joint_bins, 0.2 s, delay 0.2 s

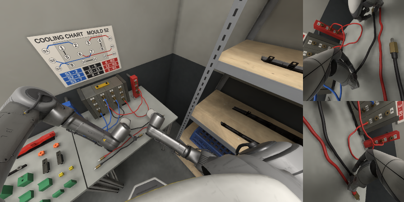R joints 7 17 -36 104 -19 -69 12, 574 -200 15, 22 -45 -87, 92 39 3, 5, tips 17 35 123, 18 66 123, 6 47 80, -11 44 71. L joints 81 26 -128 113 16 -73 107, 537 51 36, 18 36 -92, -89 46 0, 0, tips 18 -38 122, 19 -60 124, 7 -49 69, -11 -46 61. Torso joints 876. Base. Camera 132 -26 715, 65 -22 -73, -32 -95 0

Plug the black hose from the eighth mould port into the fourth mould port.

128 128 128 126 127 130 129 13 128 128 128 128 128 128 128 128 128 128 128 128 128 128 128 128 128 128 128 0 128 128 128 128 128 128 128 128 128 128 128 128 128 128 128 128
